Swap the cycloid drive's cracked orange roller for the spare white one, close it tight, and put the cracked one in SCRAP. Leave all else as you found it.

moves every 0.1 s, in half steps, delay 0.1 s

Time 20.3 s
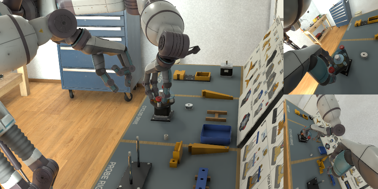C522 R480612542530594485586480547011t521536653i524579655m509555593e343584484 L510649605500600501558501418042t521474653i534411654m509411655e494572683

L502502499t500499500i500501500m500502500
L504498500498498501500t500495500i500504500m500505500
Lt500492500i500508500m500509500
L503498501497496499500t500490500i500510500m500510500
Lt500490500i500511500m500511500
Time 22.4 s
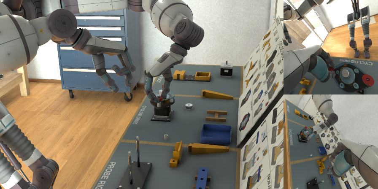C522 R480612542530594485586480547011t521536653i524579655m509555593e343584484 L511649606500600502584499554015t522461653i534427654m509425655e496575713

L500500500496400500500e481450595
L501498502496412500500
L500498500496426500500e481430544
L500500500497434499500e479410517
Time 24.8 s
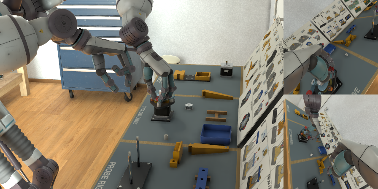C522 R480612542530594485586480547011t521536653i524579655m509555593e343584484 L511649605499600499412500547014t522460652i534426654m508424654e485530716

L501500504504398499500
L501500502504398499500e515542417
L501500502504398499500e533592442
L501500504503396501500
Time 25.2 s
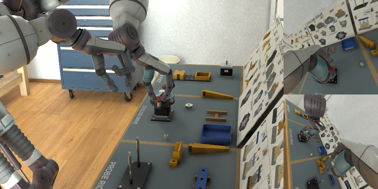C522 R480612542530594485586480547011t521536653i524579655m509555593e344585484 L511648605500600499404500472014t523461653i534427654m508425654e487534699

L501500504503392501500
L499500503504392500500t498473490m500512494e499536425
L499500503504394500500e496530433
L499500503503428501500
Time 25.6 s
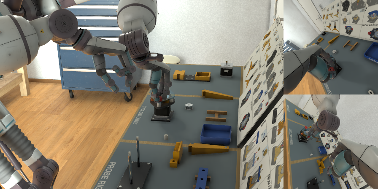C522 R480613542529594485586481547011t521536653i524579655m509555593e344585484 L511649605501600499454499411014t523462653i534428654m509426654e490548686

L499498503501472502500
hold
hold
Lt501477492i498508497m499511495
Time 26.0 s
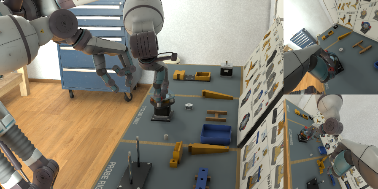C522 R480612542530594485586480547011t521536653i524579655m509555593e344585484 L511649605500600499476499403015t521462653i534428653m509425654e490551681

L499500503500504500500t500490498i499504499m499505498
L499496503t500501500i500500499m500501500
L497494503500512500500i500499500m500499500
L498494501500550500500e496472519
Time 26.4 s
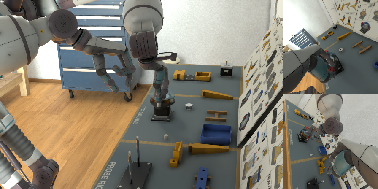C522 R480612542530594485586480547011t521536653i524579655m509555593e344585484 L511648605500600500474500403018t522465653i534427653m509425655e490551681

L498496501500590500500t499499499i500499500m500498499
L498498501500608500500t499501500i500498500m500497500e499458565
L496500501498612501500t499503499i500496500m500496500e510490593
L498498501498614501500
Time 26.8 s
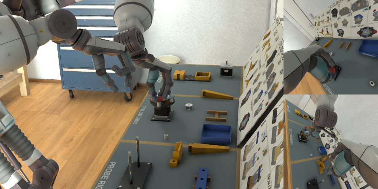C522 R480612542530594485586480547011t521536653i524579655m509555593e343584484 L511648605500600501422501438022t521466653i534424654m509422654e490545688

L500502500496614501500t500501500
L499498498496614500500t500499500e499496620
L496498500496612500500i500498500m500498500e494500618
L496496500496606500500t500499500i500497500e490502609
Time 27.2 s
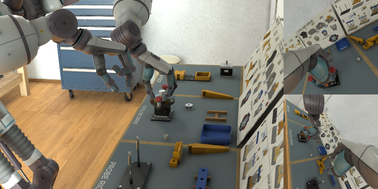C522 R480612542530594485586480547011t521536653i524579655m509555593e343584484 L511648606500600502401499516025t521467652i534422654m509420654e491545711

L496498501496598501500t500499501i500497501
L500496500496584501500e488496564
L500498500496568501500
L499498498496556501500
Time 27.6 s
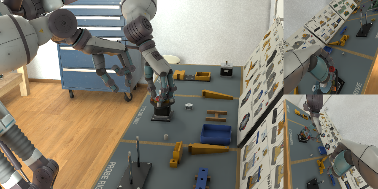C522 R480612542530594485586480547011t521536653i524579655m509555593e343584484 L511648606500600502432499573027t521466653i534419655m509418654e489544728

L500498500496552501500e492486514
L500496500496552501500
L499496498496550500500
L501498497497546499500e512560532
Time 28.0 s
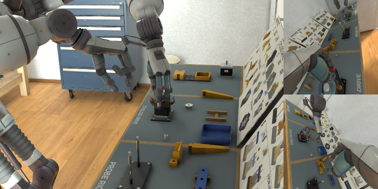C522 R480612542530594485586480547011t521536653i524579655m509555593e343584484 L511648606500600501464499593027t521466653i534419655m509418654e487541731

L501498497497546499500e518598542
L503500501498546501500
L503500501498548501500
L499500498498556501500
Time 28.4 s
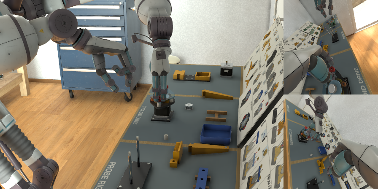C522 R480612542530594485586480547011t521536653i524579655m509555593e343584484 L511648606500600501498499600027t521466653i534419655m509418654e490557737

L499500498498564501500
L501500497500568500500e514564469
L504500499500578500500
L501500497502592499500e517542421
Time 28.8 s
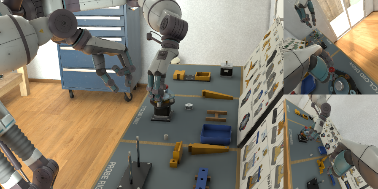C522 R480612542530594485586481547011t521536653i524579655m509555593e343585484 L511648606500600500545500589027t521466653i534419655m509418654e493574734

L501502497502602499500e516528397
L500500496502608499500e512516382
L500502496504610499500
L501500497504610499500e501494380
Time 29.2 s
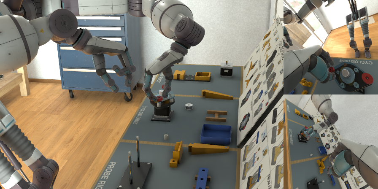C522 R480612542530594485586481547011t521536653i524579655m509555593e344585484 L511648606500600498595501532027t521466653i534419655m509418654e496582716

L501502497504610499500
L501498497505610496500e492478396
L499500498505610496500e488450413
L501498497504610494500t500499500i500501500e487438428
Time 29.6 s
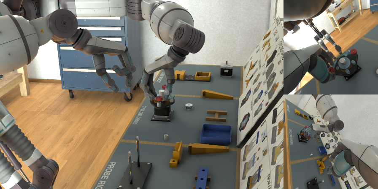C522 R480612542530594485586481547011t521536653i524579655m509555593e344585484 L511648606499600498588500452027t521466653i534419655m509418654e496581693

L502502499502578495500t500495500i500504500m500504500
L500504500503532497500t500494500i500505500
L503506503t500498500i500505500m500505500
L503504501501498497500t500500499i499504500m500505500
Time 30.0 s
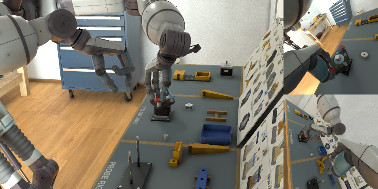C522 R480612542530594485586480547011t521536653i524579655m509555593e343585484 L511648605499600499558500419021t521464654i534423655m509422654e494573684

Lt500495499i499501500m500500499
L500500500501496497500t501489498i499502499m500502499
L500500500502464499500t501486497i499503498m500503498e501504508
L500500500500422500500t501486496i499504498
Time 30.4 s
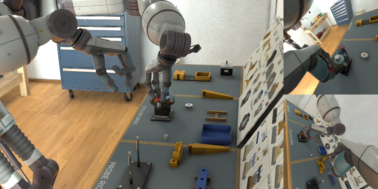C522 R480612542530594485586480547011t521536653i524579655m509555593e343585484 L511649605500600500562500422018t521462653i533425654m509423654e494574684

L501500502500398500500t501485496i499505498m499504498e509518557
L499500503498390501500t502485496i499507498m499506498e511512577
L499498503498388501500
L499498503498388501500e506506609
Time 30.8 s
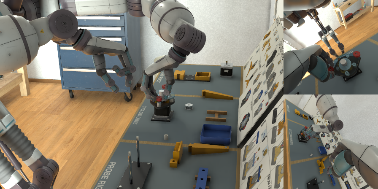C522 R480612542530594485586480547011t521536653i524579655m509555593e343584484 L511649606501600501599499486016t520461653i533425654m509423654e496576694

L498500501496388501500e500496618
L500498500496390501500e493486621
L501498502496392501500e488476614
L500500500496396500500e483458601
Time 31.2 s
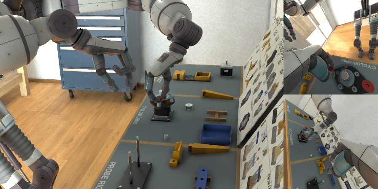C522 R480612542530594485586480547011t521536653i524579655m509555593e343584484 L511649606501600502578498563016t521460653i534425654m509423654e496575717

L498500501496406500500
L498498501494420500500e481438557
L500500500496430500500
L500500500497438499500e479406508
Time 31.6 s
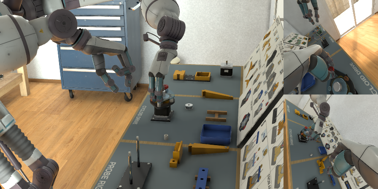C522 R480612542530594485586480547011t521536653i524579655m509555593e343584484 L511649606500600501522499598016t521460653i534424654m509423654e493564733

L500498500497454499500
L500500500497468499500
L500500500500472500500e484430474
L500500500500474500500
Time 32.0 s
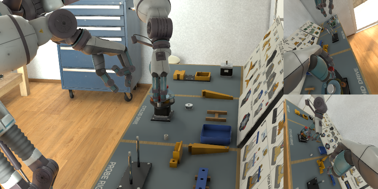C522 R480612542530594485586480547011t521536653i524579655m509555593e343584484 L511649606500600500490500599016t521460653i534424654m509423654e489547732

L500500500499476498500
L500500500499474498500e471412442
L500500500502474499500
L501500502502474499500
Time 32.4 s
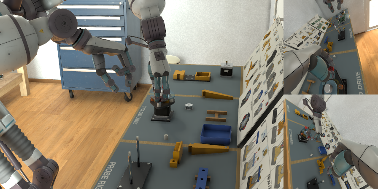C522 R480612542530594485586480547011t521536653i524579655m509555593e343584484 L511648606500600499470500596016t521460653i534424654m509423654e484531723

L499502503503472501500e484466470
L498502501501466502500e512526525
L501502502500462500500e528562551
L501500502499462498500
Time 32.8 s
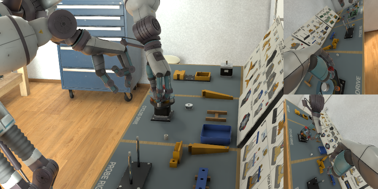C522 R480612542530594485586480547011t521536653i524579655m509555593e343585484 L511648605499600500449500586016t520460653i534424654m509423654e481523717

L501500502500462500500t501487496m500507497
L500500500500458500500
L500502500502438499500e511518479
L503502501502418499500e508504448
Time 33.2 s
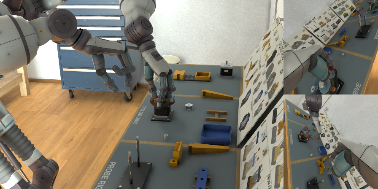C522 R480612542530594485586480547011t521536653i524579655m509555593e343584484 L511648605499600500425500566016t521460653i534424654m509423654e485533722

L503502501502404499500e506498421
L501500502502394499500e503498402
L503500501504390499500
L503502501504390499500e511538406
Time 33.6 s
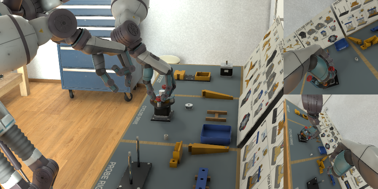C522 R480612542530594485586480547011t521536653i524579655m509555593e343584484 L511648605499600498400499498016t522460653i534424654m509424653e487533707

L501502504504390500500
L502502506504390500500
L501502504504392500500m500504499
L501500504503392501500e497532432
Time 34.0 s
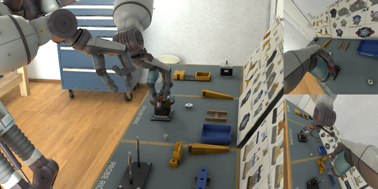C522 R480612542530594485586481547011t521536653i524579655m509555593e344585484 L511648605500600499434499425016t521462653i534425654m509425653e489543689

L500500504503420501500
L500502504503464501500t500483495e497508475
L500502504
hold
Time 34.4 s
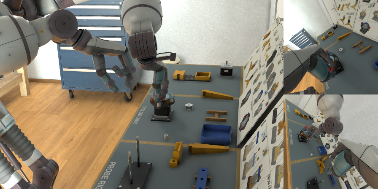C522 R480613542530594485586481547011t521536653i524579655m509555593e344584484 L511648605501600500475500403016t520462653i533426654m509425654e489547680

L500502504501500502500t501484495i499505498
Lt500493498i500502499m500502499
Lt500501500i500499500m500499500
L500498504500504500500
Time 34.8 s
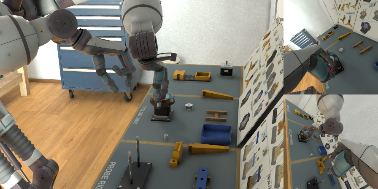C522 R480612542530594485586480547011t521536653i524579655m509555593e343584484 L511648605500600500475500403017t520463653i534426654m509425653e489548679

L500496504i500499500m500499500
L501496502498532501500t500499500i500499500m500499500
L500498500499576503500t499499499i500498500m500498500e497464536
L498500501499604503500t499501499i500496500m500496500e505476562
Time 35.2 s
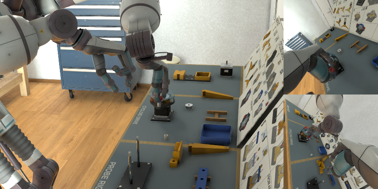C522 R480613542530594485586480547011t521536653i524579655m509555593e343584484 L511648606500600500459500409021t521466654i534424654m509424653e488546681

L496498501498612501500i500497500e517504594
L498500501496612501500e523530615
L500500500496612500500i500498500
L500502500496612500500t501499501i500498501m500499501e503502623
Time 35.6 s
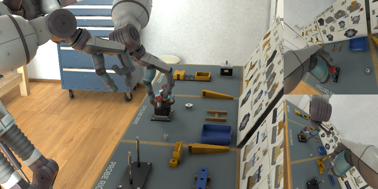C522 R480612542530594485586480547011t521536653i524579655m509555593e343584484 L511648606499600501405500467026t520467653i534421654m509420654e491545698

L497498499496612501500e494494618
L496496500498608501500t501499500
L496496501496602500500m500499500e489504599
L499500503494592502500i500499500
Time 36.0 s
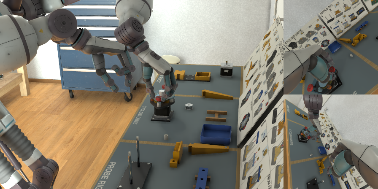C522 R480612542530594485586480547011t521536653i524579655m509555593e343584484 L511648606500600502411499545026t521466653i534419655m509419654e491545720

L500498500494574502500
L501498497496560501500e491490527
L499498498496554501500
L499496498496552501500
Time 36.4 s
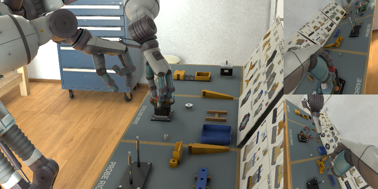C522 R480612542530594485586480547011t521536653i524579655m509555593e343584484 L511648606500600501446499584027t521466653i534418655m509418654e488544731

L500498500498550501500
L504496499498548501500e508540521
L504498499496546501500
L502500499496546501500
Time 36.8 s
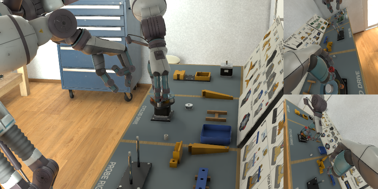C522 R480612542530594485586480547011t521536653i524579655m509555593e343585484 L511648606500600501479499598027t521466653i534418655m509418654e488546733

L502498499498548501500
L502498499498554501500e514580503
L501498497498562501500
L503498497498566501500
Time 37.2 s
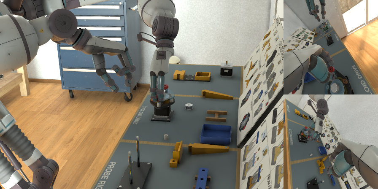C522 R480612542530594485586480547011t521536653i524579655m509555593e343584484 L511648606500600501511499599027t521466653i534418655m509418654e492563737

L504504499500578500500e517562449
L504502499500590500500
L500500496500600500500e518536401
L500500496502606499500
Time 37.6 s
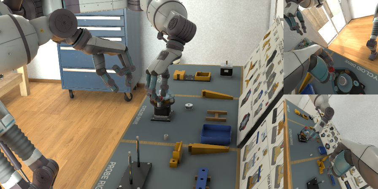C522 R480612542530594485586481547011t521536653i524579655m509555593e343584484 L511648606500600499571500570027t521466653i534418655m509418654e495577728

L502498495502610499500e508508377
L501500497502610499500
L501500497504610499500e497490386
L501502497503610497500e493482398
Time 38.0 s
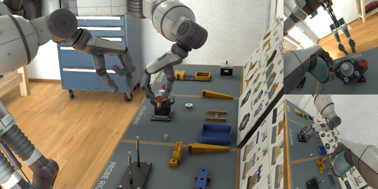C522 R480612542529594485586481547011t521536653i524579655m509555593e344584484 L511648606499600498600501496027t521466653i534418655m509418654e497581705

L500500496503612497500e489466410
L501498497503612497500e486444426
L501500497503586497500t500497500i500504500m500503500
L500504500503540497500t500495500i500505500m500505500e494476479
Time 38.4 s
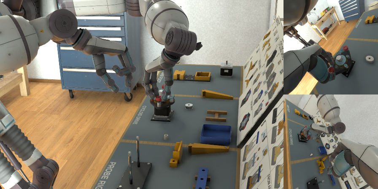C522 R480612542530594485586481547011t521536653i524579655m509555593e344585484 L511648606499600499566500425027t521466653i534418655m509418654e495575687

L503508501i500506500m500505500
L503502501501498497500t500501500i500505500m500505500
Lt501496499i500501499m500500499
L500502500500498500500t502490497i499503498m500502498
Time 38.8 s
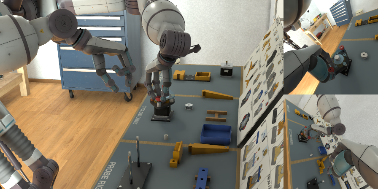C522 R480612542530594485586480547011t521536653i524579655m509555593e343585484 L511648606500600500559500419020t521465653i534425655m509424655e494572684

L500502500500474500500t502487497m500503499
L500500500500430500500t501491498m500502500e506518528
L501500502500400500500t501490497i500503499m500503499
L499500503498390501500t501489497i499504499m500504498e512518570
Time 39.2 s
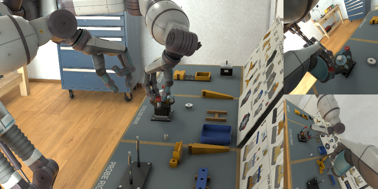C522 R480612542530594485586480547011t521536653i524579655m509555593e343584484 L511648605501600500583500444017t521462653i533425654m509423654e495574686

L499500503498388501500t501488497i499505499m499505498e510508588
L500498500498388501500t502486497i499506499m499505498e506504605
L500500500496388501500t502486496e501500620
L500500500496390501500t502485496i499507498m500507498e494490624
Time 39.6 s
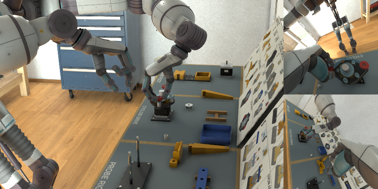C522 R480612542530594485586480547011t521536653i524579655m509555593e343584484 L511649606501600502597498523016t521461653i534425654m508424654e497576703

L500498500496392501500e489478616
L500500500496396500500e484462603
L500498500494404500500
L500498500494418500500e481440561
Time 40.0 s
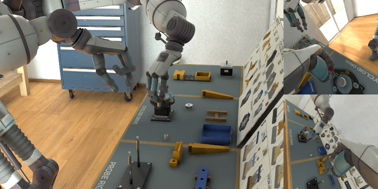C522 R480612542530594485586480547011t521536653i524579655m509555593e343584484 L511649606500600502552498585016t521461653i534425654m509424654e495570726

L500500500496430500500
L500500500497436499500e479404506
L500500500497452499500
L500500500497472499500
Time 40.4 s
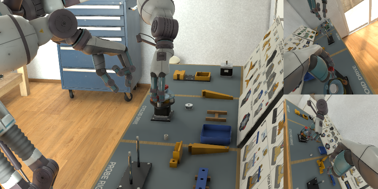C522 R480613542530594485586480547011t521536653i524579655m509555593e343584484 L511649606500600501503499600016t521461653i534425654m509424654e491553733

L500500500499480498500
L501500502500482500500
L500500500500482500500
L500502500500482500500
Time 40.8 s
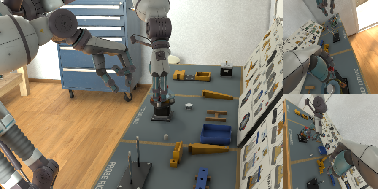C522 R480612542530594485586480547011t521536653i524579655m509555593e344585484 L511648606499600500487500599016t521461653i534425654m509424654e488542730

L500502500502482499500e482436458
L500502500502482499500
L500502500500482500500
L501502502500482500500
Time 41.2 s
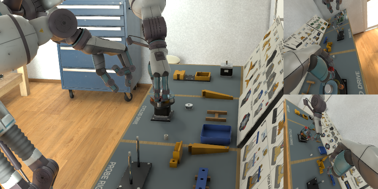C522 R480612542530594485586480547011t521536653i524579655m509555593e343584484 L511648605500600500474500596016t521461653i534425654m509424654e484530722

L503502501502482499500e462426425
L501502502502482499500e466440434
L496502501503476501500
L499502503502468499500
